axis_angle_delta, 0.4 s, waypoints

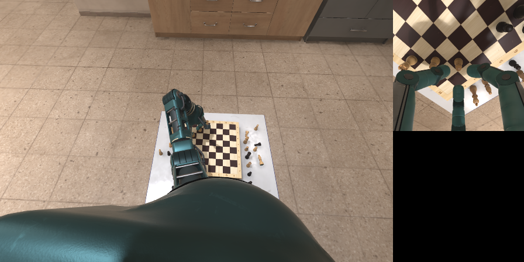R 524 195 513, 0 0 -100, -55 83 0, 30, tips 0 -23 152, 20 12 152, -20 12 153. Camera 94 23 1264, 48 17 -86, 34 -94 0

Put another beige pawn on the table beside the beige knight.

position: 0.0 0.1 -4.4; rotation: -0.32 -0.93 0.18 0.4; gripper: 3.0; thumb: 0.0 0.0 0.0; index: 0.1 0.0 0.0; middle: 0.0 0.0 0.0
